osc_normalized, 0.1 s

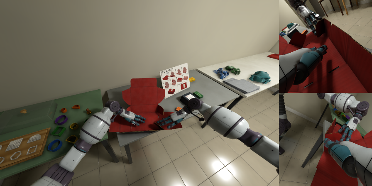R 557 -284 800, 0 0 -100, -6 100 0, 35, tips 72 128 92, 38 178 119, 6 189 127. L 587 83 771, 2 1 -100, -10 100 1, 35, tips 72 -128 91, 38 -178 119, 6 -190 125. Base. Head 0 42. Camera 156 0 1515, 74 0 -67, 0 -100 0

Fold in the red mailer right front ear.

[0.001, -0.003, -0.001, 0.000, 0.000, 0.000, 0.40, 0.000, 0.000, 0.000, 0.000, 0.000, 0.000, 0.000, 0.000, 0.000, 0.000, 0.000, 0.000, 0.000, 0.000, 0.000, 0.65, 0.000, 0.000, 0.000, 0.000, 0.000, 0.000, 0.000, 0.000, 0.000, 0.000, 0.000, 0.000, 0.000, 0.000]
